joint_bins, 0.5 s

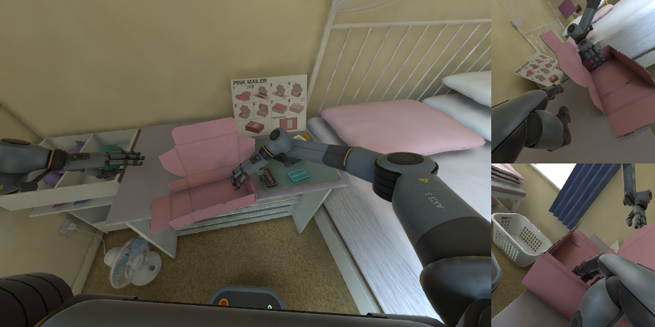R joints 69 36 -90 61 -40 62 80, 530 11 798, -6 12 -99, -41 90 13, 96, tips 17 -13 122, 29 106 123, 6 107 125, -18 107 121. L joints 105 110 -147 89 -7 54 67, 451 474 902, 10 -14 -99, -57 81 -17, 49, tips 28 -82 93, 33 -143 96, 6 -153 102, -22 -144 97. Torso joints 610. Base. Head 3 48. Camera 129 4 1363, 67 3 -74, 5 -100 0

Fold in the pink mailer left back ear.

135 128 123 136 119 114 147 255 128 128 128 128 128 128 128 128 128 128 128 128 128 128 128 128 128 128 128 131 128 128 128 128 128 128 128 128 128 128 128 128 128 128 128 128 128 128
